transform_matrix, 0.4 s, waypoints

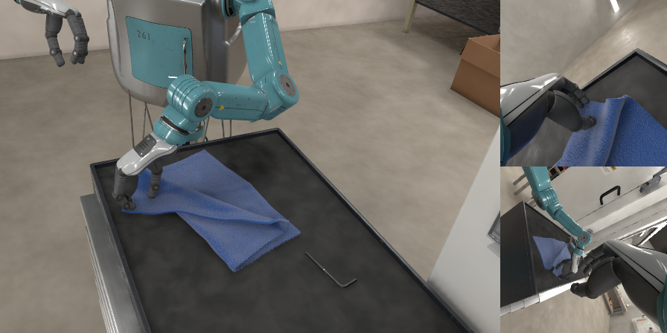R 537 16 1098, 35 31 -88, 3 94 34, 32, tips 15 23 124, 21 70 126, 4 70 125. L 649 224 899, 1 0 -100, -82 57 -1, 30, tips 15 -24 124, 21 -69 126, 4 -69 125. Camera 1237 609 1488, -77 -22 -59, -33 94 8
right matrix: -0.934 0.035 0.355 0.537 0.153 0.938 0.311 0.016 -0.322 0.345 -0.882 1.098; gripper: 0.032; thumb: 0.015 0.023 0.124; index: 0.021 0.070 0.126; middle: 0.004 0.070 0.125
left matrix: -0.569 -0.822 0.010 0.649 -0.822 0.569 -0.003 0.224 -0.004 -0.010 -1.000 0.899; gripper: 0.030; thumb: 0.015 -0.024 0.124; index: 0.021 -0.069 0.126; middle: 0.004 -0.069 0.125

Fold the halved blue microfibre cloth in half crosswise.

right matrix: -0.935 0.035 0.354 0.538 0.153 0.938 0.311 0.017 -0.321 0.345 -0.882 1.098
left matrix: -0.569 -0.822 0.007 0.647 -0.822 0.569 -0.002 0.226 -0.002 -0.007 -1.000 0.895; gripper: 0.019; thumb: 0.015 -0.029 0.124; index: 0.021 -0.063 0.126; middle: 0.004 -0.064 0.125
